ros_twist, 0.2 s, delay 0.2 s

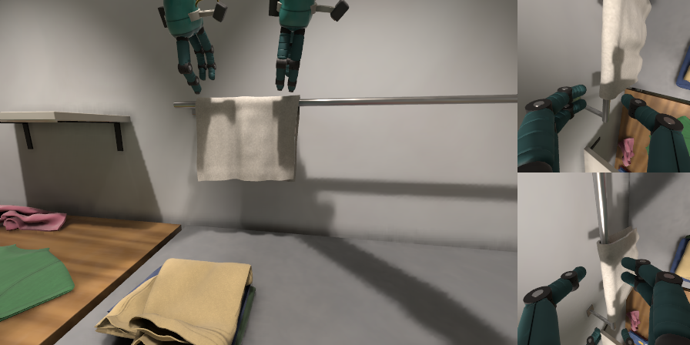R 683 41 1190, 56 13 -82, -83 5 -56, 49, tips 0 -34 145, 12 33 147, -12 33 146. L 684 231 1191, 56 0 -83, -83 1 -56, 49, tips 0 34 146, 12 -32 147, -12 -33 147. Base. Head 10 12. Camera 200 16 1089, 96 17 -21, 18 -98 0

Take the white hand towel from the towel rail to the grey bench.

right_twist: {linear: {x: 0.035, y: 0.005, z: -0.041}, angular: {x: 0.00, y: 0.00, z: 0.00}}
right_gripper: {position: 0.050}
right_thumb: {thumb_x: 0.000, thumb_y: 0.000, thumb_z: 0.000}
right_index: {index_x: 0.000, index_y: 0.000, index_z: 0.000}
right_middle: {middle_x: 0.000, middle_y: 0.000, middle_z: 0.000}
left_twist: {linear: {x: 0.032, y: -0.005, z: -0.030}, angular: {x: 0.00, y: 0.00, z: 0.00}}
left_gripper: {position: 0.050}
left_thumb: {thumb_x: 0.000, thumb_y: 0.000, thumb_z: 0.000}
left_index: {index_x: 0.000, index_y: 0.000, index_z: 0.000}
left_middle: {middle_x: 0.000, middle_y: 0.000, middle_z: 0.000}
cmd_vel: {linear: {x: 0.000, y: 0.000}, angular: {z: 0.00}}
head: {pan: 0.00, tilt: 0.00}
